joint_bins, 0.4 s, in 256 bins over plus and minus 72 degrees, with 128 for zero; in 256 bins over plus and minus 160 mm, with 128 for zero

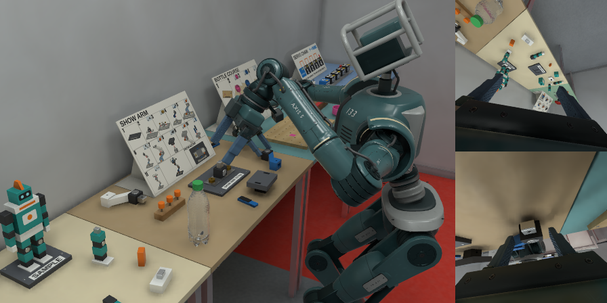R joints 78 46 -98 53 -65 111 30, 423 -370 36, -65 27 -71, -39 -92 0, 70. L joints 120 74 -77 104 79 -107 47, 441 443 405, 52 24 -82, -42 91 0, 110. Torso joints 276. Base. Camera 245 1434 861, 16 -89 -42, -98 -18 0

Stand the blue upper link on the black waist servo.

126 131 128 134 128 124 131 162 128 128 128 128 128 128 128 255 128 128 128 128
